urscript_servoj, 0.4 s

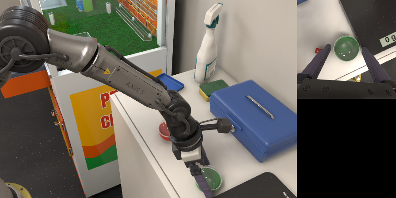R joints 15 14 29 89 -13 27 -154, 489 -158 41, 33 -19 -92, -50 -86 0, 80. Camera 191 -465 631, 33 69 -64, 90 -44 -1
servoj([0.2645, 0.2416, 0.5072, 1.5593, -0.2297, 0.4635, -2.6941])
rq_move(0)

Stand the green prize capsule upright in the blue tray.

servoj([0.2651, 0.2523, 0.5133, 1.5544, -0.2360, 0.4509, -2.6884])
